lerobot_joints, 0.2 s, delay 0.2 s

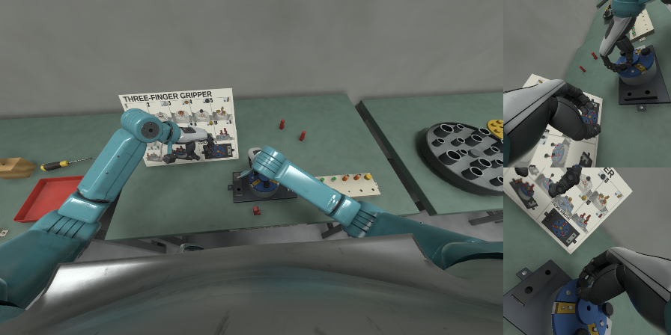R joints 25 14 -53 105 -1 -84 51, 427 -43 102, -1 1 -100, 100 7 -1, 15, tips 15 32 124, 24 62 125, 6 61 124. L joints 31 29 -31 104 49 -75 -12, 466 139 172, 0 0 -100, -64 76 0, 30, tips 15 -24 124, 24 -70 125, 6 -69 125. Torso joints 459. Base. Camera 96 -6 651, 53 -4 -85, -8 -100 0
{"right_j1.pos": 25.2, "right_j2.pos": 13.7, "right_j3.pos": -52.5, "right_j4.pos": 104.8, "right_j5.pos": -1.0, "right_j6.pos": -83.7, "right_j7.pos": 50.9, "right_grip.pos": 16, "right_thumb_x.pos": 14.9, "right_thumb_y.pos": 31.7, "right_thumb_z.pos": 124.2, "right_index_x.pos": 24.1, "right_index_y.pos": 62.2, "right_index_z.pos": 125.3, "right_middle_x.pos": 5.5, "right_middle_y.pos": 61.3, "right_middle_z.pos": 124.4, "left_j1.pos": 30.9, "left_j2.pos": 29.2, "left_j3.pos": -31.4, "left_j4.pos": 104.1, "left_j5.pos": 49.4, "left_j6.pos": -75.2, "left_j7.pos": -12.3, "left_grip.pos": 32, "left_thumb_x.pos": 15.3, "left_thumb_y.pos": -24.1, "left_thumb_z.pos": 124.4, "left_index_x.pos": 23.9, "left_index_y.pos": -69.5, "left_index_z.pos": 125.3, "left_middle_x.pos": 6.4, "left_middle_y.pos": -69.2, "left_middle_z.pos": 125.0, "t1.pos": 458.6, "forward.pos": 0.0, "left.pos": 0.0, "turn_left.pos": 0.0}

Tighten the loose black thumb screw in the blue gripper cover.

{"right_j1.pos": 25.5, "right_j2.pos": 14.6, "right_j3.pos": -52.5, "right_j4.pos": 105.1, "right_j5.pos": 0.6, "right_j6.pos": -82.2, "right_j7.pos": 48.4, "right_grip.pos": 21, "right_thumb_x.pos": 14.2, "right_thumb_y.pos": 28.8, "right_thumb_z.pos": 124.4, "right_index_x.pos": 24.2, "right_index_y.pos": 65.7, "right_index_z.pos": 125.5, "right_middle_x.pos": 5.5, "right_middle_y.pos": 63.5, "right_middle_z.pos": 124.3, "left_j1.pos": 30.9, "left_j2.pos": 29.1, "left_j3.pos": -31.4, "left_j4.pos": 104.0, "left_j5.pos": 49.3, "left_j6.pos": -75.2, "left_j7.pos": -12.3, "left_grip.pos": 32, "left_thumb_x.pos": 15.3, "left_thumb_y.pos": -23.8, "left_thumb_z.pos": 124.4, "left_index_x.pos": 23.9, "left_index_y.pos": -69.8, "left_index_z.pos": 125.3, "left_middle_x.pos": 6.4, "left_middle_y.pos": -69.7, "left_middle_z.pos": 125.2, "t1.pos": 458.9, "forward.pos": 0.1, "left.pos": 0.1, "turn_left.pos": 0.0}
